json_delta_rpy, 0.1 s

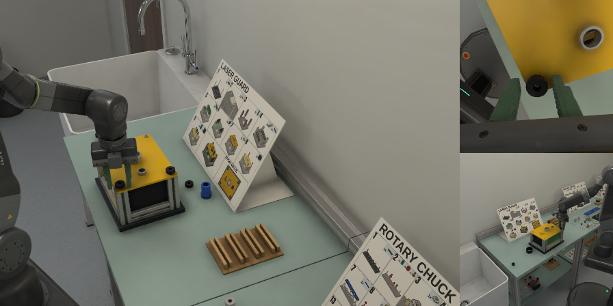R 409 19 1027, 0 0 -100, 81 -58 0, 38. Base. Camera -224 -1004 1923, 59 58 -57, 69 -72 -1

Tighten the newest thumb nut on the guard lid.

{"arm": {"position": {"x": -0.8, "y": -0.3, "z": 0.6}, "rotation": {"roll": 0.0, "pitch": 0.1, "yaw": 11.0}}}
